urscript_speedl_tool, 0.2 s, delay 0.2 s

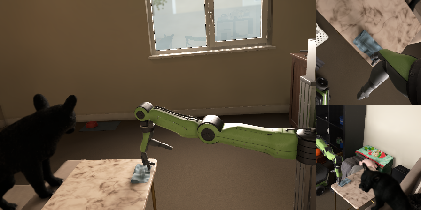R -45 566 1069, 64 76 7, -76 65 -2, 96, tips 15 -12 123, 23 120 118, 4 99 125, -16 136 106. Camera 1221, -3 29 96, 99 10 0

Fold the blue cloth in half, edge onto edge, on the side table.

speedl(in_tool([0.001, -0.012, -0.015, 0.00, -0.05, 0.03]), a=5)
rq_move(0)
set_thumb([0.000, 0.000, 0.000])
set_index([0.000, 0.000, 0.000])
set_middle([0.000, 0.000, 0.000])
set_ring([0.000, 0.000, 0.000])
